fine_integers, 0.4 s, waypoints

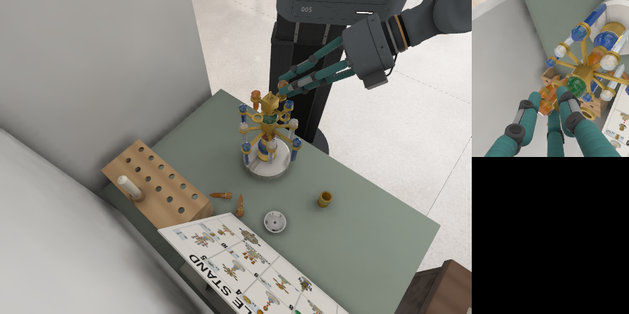R 358 -40 273, 12 -81 -58, -7 58 -81, 26. Base. Camera 792 -32 706, -48 -17 -86, -21 97 -7
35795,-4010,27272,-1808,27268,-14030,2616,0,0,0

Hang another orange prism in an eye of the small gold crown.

35790,-4020,27257,-1814,27275,-14024,3725,2,1,3
